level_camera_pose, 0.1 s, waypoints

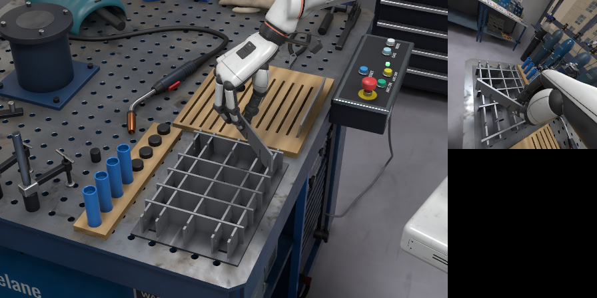R 42 973 1295, -1 100 -5, -90 -3 -43, 0, tips 21 56 176, 33 76 179, 8 76 177, -15 60 80, -31 59 72. Base. Camera 1129, 0 63 77, 100 0 0
R510743574499600495410497457000t500500500i500500500m500500500r500500500l500500500 B500500500

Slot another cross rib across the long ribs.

R507743568500600493414496448000t503530488i496483493m499486493l501499501
